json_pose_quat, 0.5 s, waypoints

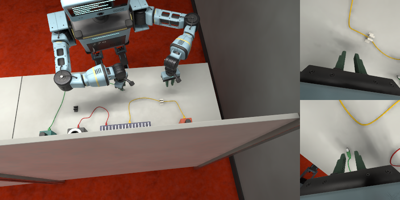R 411 20 68, 0 1 -100, 81 -59 0, 28. L 497 322 96, 17 0 -99, -1 -100 0, 26. Base. Camera 1070 -32 1341, -37 14 -92, 30 95 3
{"right": {"position": [0.411, 0.020, 0.068], "rotation": [0.003, -0.892, -0.452, -0.004], "gripper": 0.028}, "left": {"position": [0.497, 0.322, 0.096], "rotation": [0.000, -0.997, 0.003, -0.083], "gripper": 0.026}, "base": [0.000, 0.000, 0.000]}

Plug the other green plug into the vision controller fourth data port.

{"right": {"position": [0.408, 0.036, 0.046], "rotation": [0.004, -0.890, -0.456, -0.006]}, "left": {"position": [0.497, 0.321, 0.096]}}
